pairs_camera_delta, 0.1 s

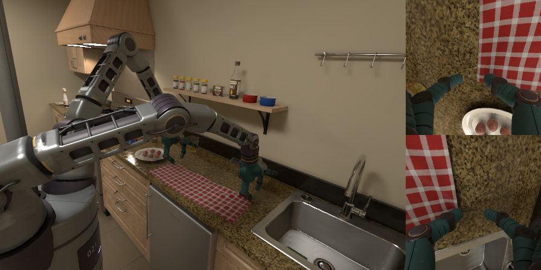R 275 306 1146, 20 81 55, 68 -52 52, 50, tips 0 -40 232, 37 164 206, 0 38 234, -37 164 207. L -180 161 1494, 15 85 50, -69 45 -56, 50, tips 0 40 232, 37 -164 207, 0 -38 234, -37 -161 209. Camera 669, 7 -95 -31

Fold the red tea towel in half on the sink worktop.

R: position x=+8 y=-1 z=+9 rotation rx=+0.2 ry=+0.1 rz=-0.3 grip=+1 thumb thumb_x=+0 thumb_y=+0 thumb_z=+0 index index_x=+0 index_y=+0 index_z=+0 middle middle_x=+0 middle_y=+0 middle_z=+0 ring ring_x=+0 ring_y=+0 ring_z=+0 | L: grip=+1 thumb thumb_x=+0 thumb_y=+0 thumb_z=+0 index index_x=+0 index_y=+0 index_z=+0 middle middle_x=+0 middle_y=+0 middle_z=+1 ring ring_x=+0 ring_y=-4 ring_z=-3
